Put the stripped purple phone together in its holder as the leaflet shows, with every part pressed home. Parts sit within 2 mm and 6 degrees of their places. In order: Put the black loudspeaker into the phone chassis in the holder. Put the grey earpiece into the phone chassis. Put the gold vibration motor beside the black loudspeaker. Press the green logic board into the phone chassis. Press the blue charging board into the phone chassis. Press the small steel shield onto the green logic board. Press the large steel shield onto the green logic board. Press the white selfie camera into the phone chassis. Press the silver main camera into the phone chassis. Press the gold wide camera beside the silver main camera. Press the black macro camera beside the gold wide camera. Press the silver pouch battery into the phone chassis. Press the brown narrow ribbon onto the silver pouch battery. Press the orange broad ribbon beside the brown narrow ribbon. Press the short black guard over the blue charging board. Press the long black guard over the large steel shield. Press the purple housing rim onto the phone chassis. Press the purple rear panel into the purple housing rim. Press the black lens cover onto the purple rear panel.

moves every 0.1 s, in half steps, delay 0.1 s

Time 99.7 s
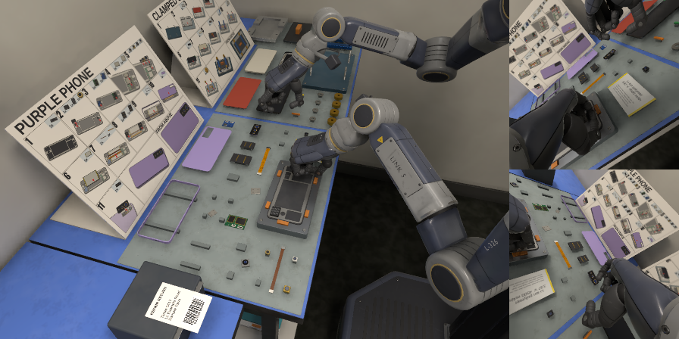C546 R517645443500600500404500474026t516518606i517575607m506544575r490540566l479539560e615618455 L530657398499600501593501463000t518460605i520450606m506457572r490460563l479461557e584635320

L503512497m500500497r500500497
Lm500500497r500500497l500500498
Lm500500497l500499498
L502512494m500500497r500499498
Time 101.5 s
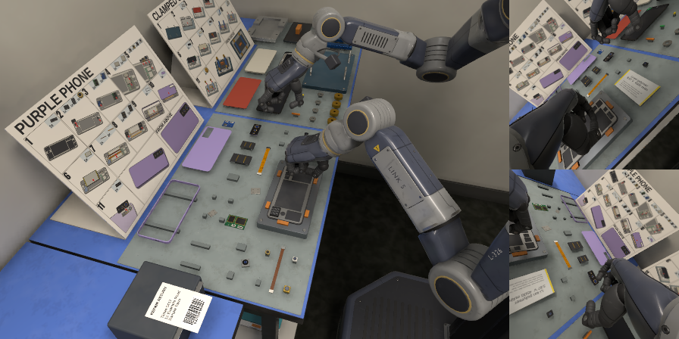C546 R517645443500600500404500474026t516518606i517575607m506544575r490540566l479539560e615618455 L527652391500600500585500447000t518460606i519449607m507456564r490457557l478459552e584636316

L485496467500532500500t500503501i499494501m500503506r500501505l500501504
L483498464500534500500i499494501m500501507r500501503l500501503
L482498461500534500500t500503500
L481498459500536500500t500503500i500496500m499499504r500500502l500500502
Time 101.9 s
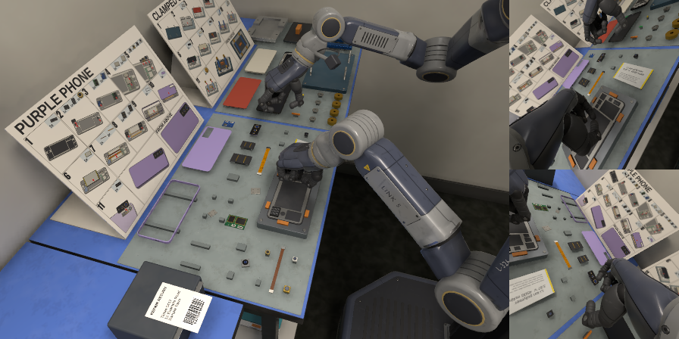C546 R517645443500600500404500474026t516518606i517575607m506544575r490540566l479539560e615618455 L524651384500600500569500428000t517462606i519444608m507458571r490459562l479460556e585637313

L483500460500536500500r500500502
L482500461500536500500t500503500i500498500r500500502l500500502
L480500461500534500500r500500502
L480500461500532500500t500503500i499498500
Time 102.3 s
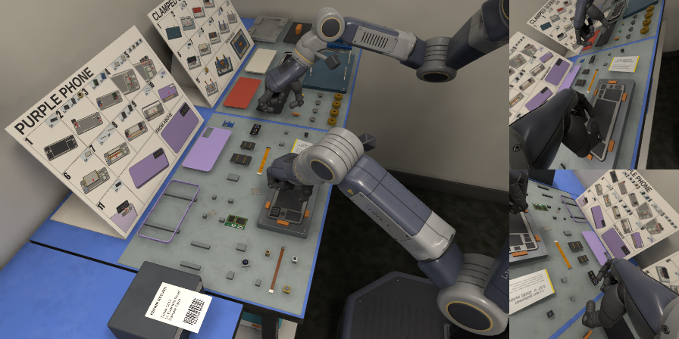C546 R517645443500600500404500474026t516518606i517575607m506544575r490540566l479539560e615618455 L520651376500600500547500412001t517465606i519440608m506457574r490459564l478460558e584637312

L482500461500532500500l500500501
L482500461500534500500t500502500i499497500r500501501
L481500459500534500500i500498500
L483502460500532500500t500502500i500498500
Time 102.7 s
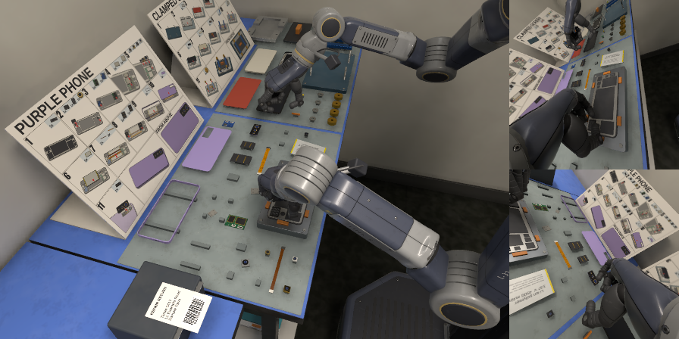C546 R517645443500600500404500474026t516518606i517575607m506544575r490540566l479539560e615618455 L516651367500600500523500403005t517468606i518438608m506457575r490459566l478461559e580636314

L482504461500530500500
L482506461500530500500t500502500i499498499
L483506464500528500500
L485506467498524499500i500499500
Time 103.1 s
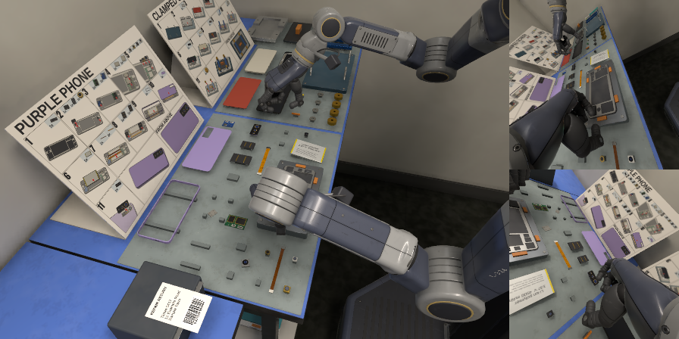C546 R517645443500600500404500474026t516518606i517575607m506544575r490540566l479539560e615618455 L511652359500600500499500400008t517470606i518436608m506457575r490460566l478461559e573634315

L486508467498522499500
L488508470500522500500
L486512474500518500500
L487518476500516500500
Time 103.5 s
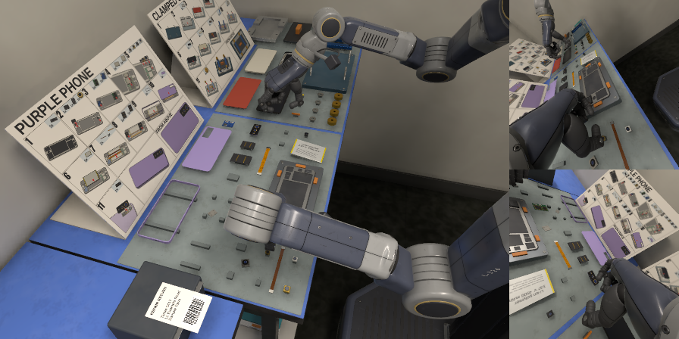C546 R517645443500600500404500474026t516518606i517575607m506544575r490540566l479539560e615618455 L508654352500600500481500402009t517471606i518435608m506457575r490460566l478461559e568633315

L489520477500514500500
L491520479500510500500
L494514487500506500500
hold
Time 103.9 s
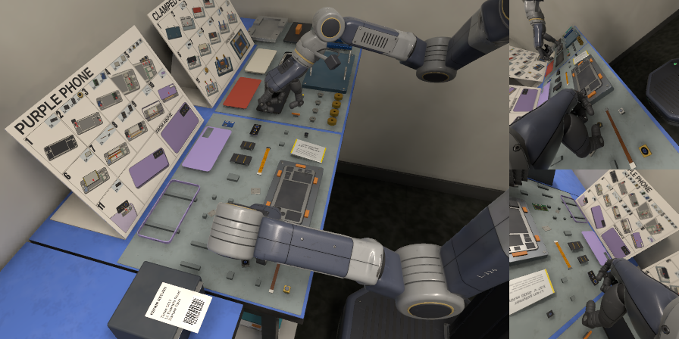C546 R517645443500600500404500474026t516518606i517575607m506544575r490540566l479539560e615618455 L505658347500600500471500404009t517471606i518435608m506457575r490460566l478461559e564632314

hold
hold
L503500499
L503502499
L503504499
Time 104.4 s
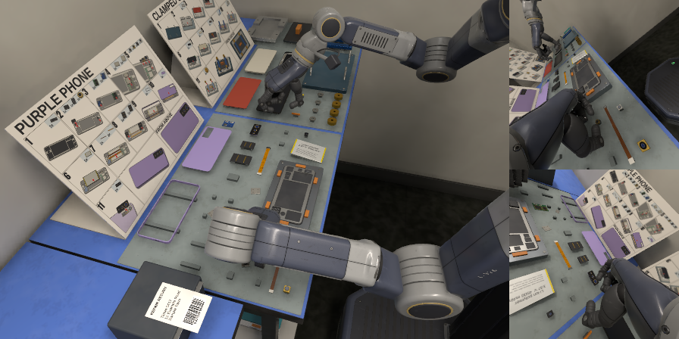C546 R517645443500600500404500474026t516518606i517575607m506544575r490540566l479539560e615618455 L505659347500600500470500405009t517471606i518435608m506457575r490460566l478461559e564632314

L503506497
L503504497499500502500
L501502496
L501502498
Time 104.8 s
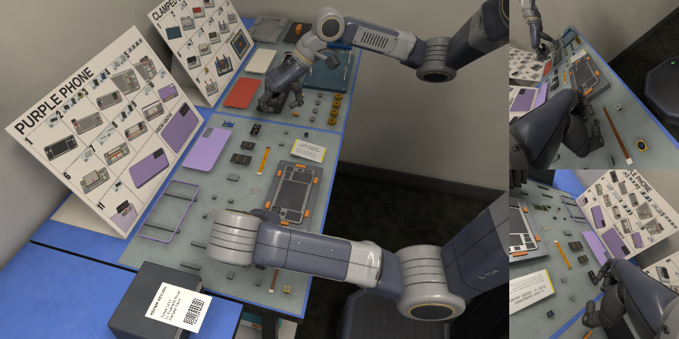C546 R517645443500600500404500474026t516518606i517575607m506544575r490540566l479539560e615618455 L505660346500600500470500405009t517471606i518435608m506457575r490460566l478461559e565632314

hold
hold
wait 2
L503500499t500496500i500504500
Lt500495500i500505500
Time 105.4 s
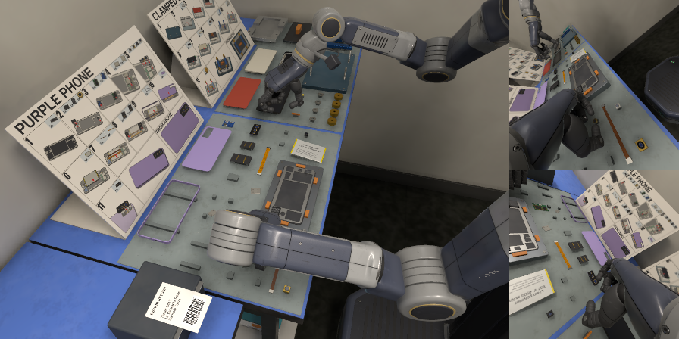C546 R517645443500600500404500474026t516518606i517575607m506544575r490540566l479539560e615618455 L505661346499600500470500405009t517471606i518435608m506457575r490460566l478461559e565632314

Li500505500
Li500505500
Li501505500
Lt500499500i501505499
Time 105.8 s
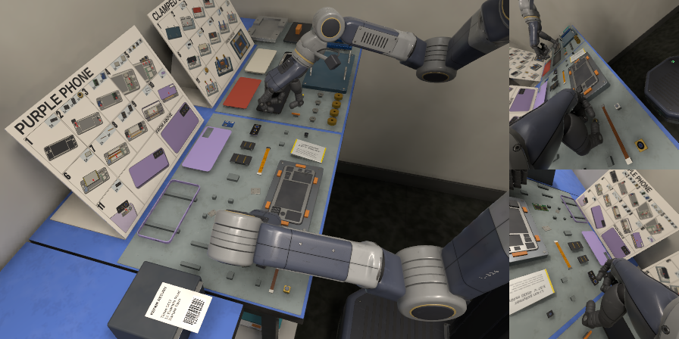C546 R517645443500600500404500474026t516518606i517575607m506544575r490540566l479539560e615618455 L505661346499600500470500405002t517466606i518441608m506457574r490460566l478461559e565632314

Lt500498500i501506499
Lt500497500i500505499
Lt500497500i500505500
Lt500499499i500501499m500500499
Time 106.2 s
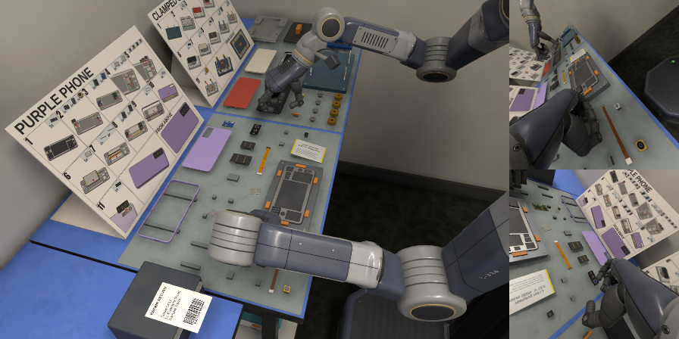C546 R517645443500600500404500474026t516518606i517575607m506544575r490540566l479539560e615618455 L505661346499600500470500405000t517465607i519445608m506457574r490460566l478461559e565632314

Lt501497497i501503497m500500497r500500497l501500498
hold
Lt501495498i501505498m500500497r500500497l501500497
Lm500500497r500500497
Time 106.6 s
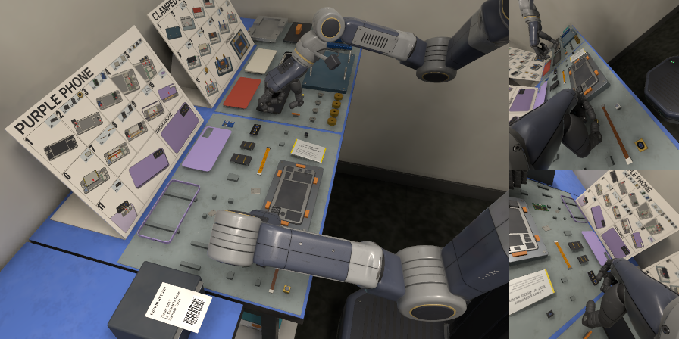C546 R517645443500600500404500474026t516518606i517575607m506544575r490540566l479539560e615618455 L505661346499600500470500405000t518465606i519445607m506457572r490460564l479461558e565632314

Lm500500497r500500497l500500498
Lm500500497r500500497l500500498
hold
Lm501500497r500499498l500499498
hold
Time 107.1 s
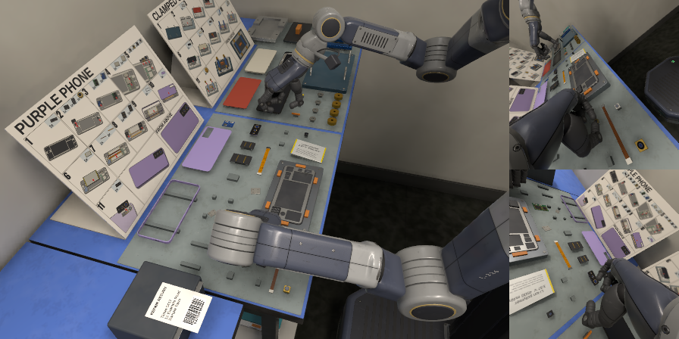C546 R517645443500600500404500474026t516518606i517575607m506544575r490540566l479539560e615618455 L505661346499600500470500405000t518465607i519446608m506457568r490460560l479460555e565632314

hold
L501492498m500499499r500499499l500499499
L503484499
L502480501
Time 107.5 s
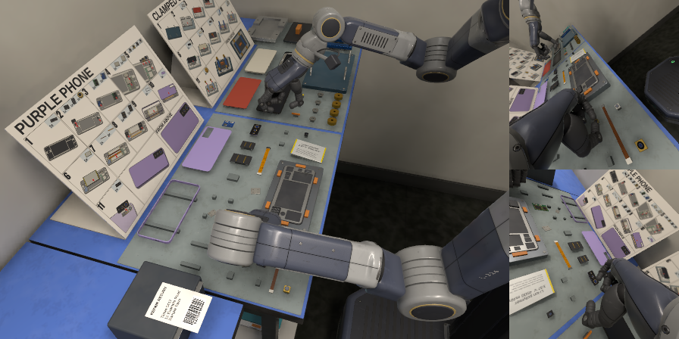C546 R517645443500600500404500474026t516518606i517575607m506544575r490540566l479539560e615618455 L505660346499600500470500405000t518465607i519446608m507457565r490459559l479459553e565632314

L502480501r500499499l500500499
L503480499
L503482497
hold
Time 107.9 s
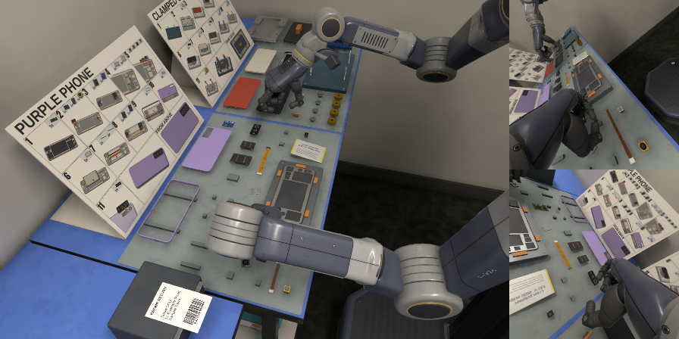C546 R517645443500600500404500474026t516518606i517575607m506544575r490540566l479539560e615618455 L505656347499600500470500405000t518465607i519446608m507456565r490458558l478459552e564632314

L501496498
hold
hold
L507490515
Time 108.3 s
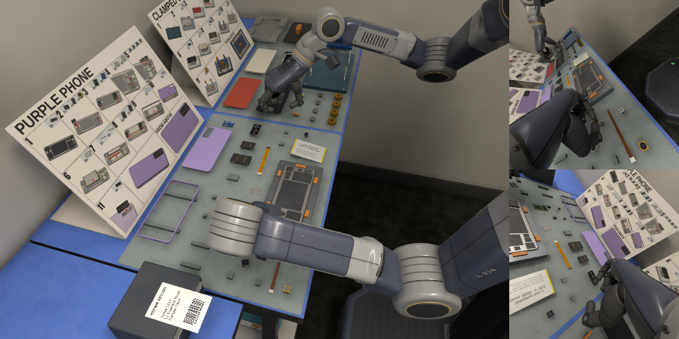C546 R517645443500600500404500474026t516518606i517575607m506544575r490540566l479539560e615618455 L505655346499600500470500405000t518465607i519446608m507456565r490458557l478459552e563631314

L515482535
L520486550500498500500
L523494558501496498500
L526500563
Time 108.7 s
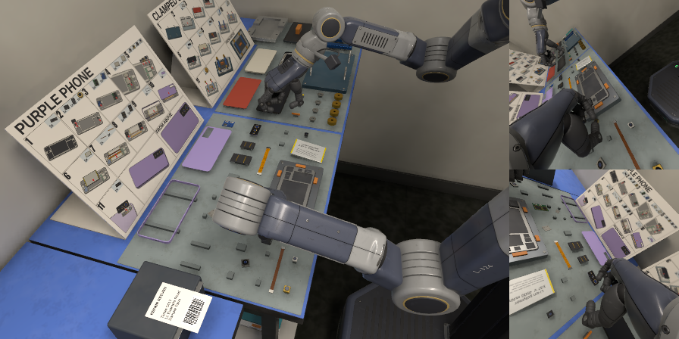C546 R517645443500600500404500474026t516518606i517575607m506544575r490540566l479539560e615618455 L508652355500600500471500404000t518465607i519446608m507456565r490458557l478459552e564631316

L523502560500498500500
L518512549500498500500
L515520535
L508514518
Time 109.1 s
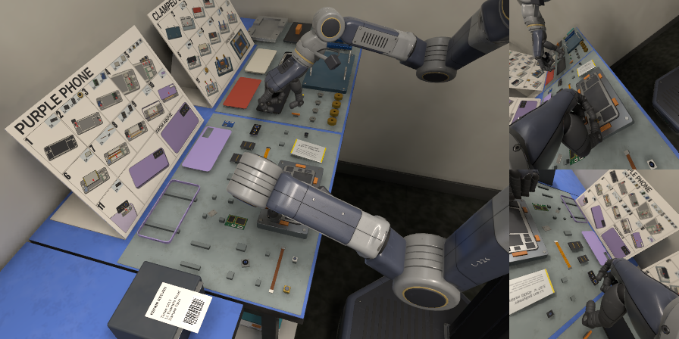C546 R517645443500600500404500474026t516518606i517575607m506544575r490540566l479539560e615618455 L513654367501600499473499404000t518465607i519446608m507456565r490458557l478459552e566632319

L505504504
hold
hold
L501500498
L501502498
